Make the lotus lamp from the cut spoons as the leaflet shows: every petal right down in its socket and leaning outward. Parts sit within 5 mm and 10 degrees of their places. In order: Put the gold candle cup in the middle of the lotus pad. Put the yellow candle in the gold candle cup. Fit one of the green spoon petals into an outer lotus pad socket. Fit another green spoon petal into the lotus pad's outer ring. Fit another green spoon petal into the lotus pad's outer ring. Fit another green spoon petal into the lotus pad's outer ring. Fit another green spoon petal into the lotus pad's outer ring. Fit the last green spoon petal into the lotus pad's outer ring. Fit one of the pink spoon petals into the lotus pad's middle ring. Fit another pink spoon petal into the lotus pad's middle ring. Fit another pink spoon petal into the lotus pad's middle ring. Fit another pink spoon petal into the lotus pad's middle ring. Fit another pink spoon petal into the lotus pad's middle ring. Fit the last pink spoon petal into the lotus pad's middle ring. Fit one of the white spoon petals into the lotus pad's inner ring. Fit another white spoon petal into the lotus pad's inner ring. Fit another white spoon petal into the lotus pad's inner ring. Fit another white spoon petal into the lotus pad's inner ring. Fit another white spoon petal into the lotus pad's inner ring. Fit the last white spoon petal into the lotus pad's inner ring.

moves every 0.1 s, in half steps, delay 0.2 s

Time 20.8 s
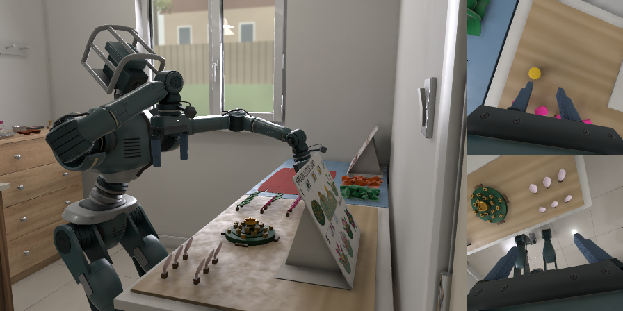C510 R457556529500600499451499413110e406534485 L580605644533594492478499403047e503540693

L506512505
L502504501
hold
hold
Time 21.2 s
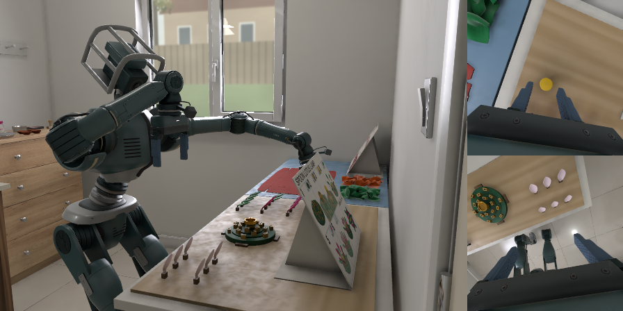C510 R457556529500600499451499413110e406534485 L586609649533594492479500402047e504542691

hold
hold
L498500499
hold
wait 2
